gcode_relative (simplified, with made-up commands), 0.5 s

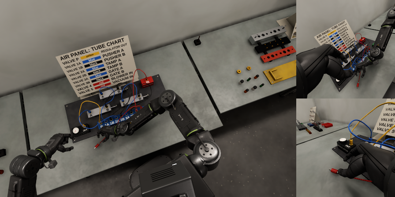R 456 142 79, -17 69 -70, 97 26 2, 15, tips 12 20 104, 13 59 106, 5 37 62, -8 34 55, -18 33 50. L 432 219 379, -24 -34 -91, -82 58 0, 13, tips 13 -21 104, 13 -58 105, 5 -36 63, -8 -34 55, -18 -33 51. Base. Camera 157 -1 1220, 29 -19 -94, -56 -83 -1

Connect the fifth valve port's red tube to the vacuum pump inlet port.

T1 G91 G1 X0.8 Y1.7 Z-7.9 A0.2 B-0.1 C-0.9 S14.6
T2 G91 G1 X0.0 Y0.0 Z0.0 A0.0 B0.0 C0.0 S14.0
